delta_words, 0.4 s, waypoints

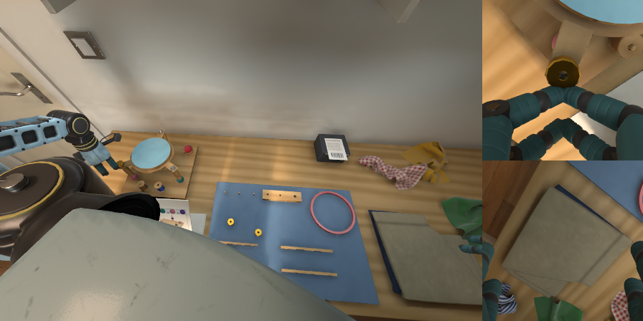R 543 436 6, 0 100 0, -52 0 85, 112, tips 19 -66 131, 19 66 131, -19 66 131, -19 -66 131. L -478 582 334, -6 100 -7, 72 0 -70, 0, tips 18 4 126, 19 -3 126, -19 -3 129, -19 4 130. Base. Head 29 57. Camera 719, 0 84 54, 100 0 0

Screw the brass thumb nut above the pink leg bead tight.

R right 1 tipaway 0i500500500m500500500r500500500 L right 3 up 1 away 2 tipaway 0 open 29t500520506i500477506m500478503r500521502 B500500500 E500499
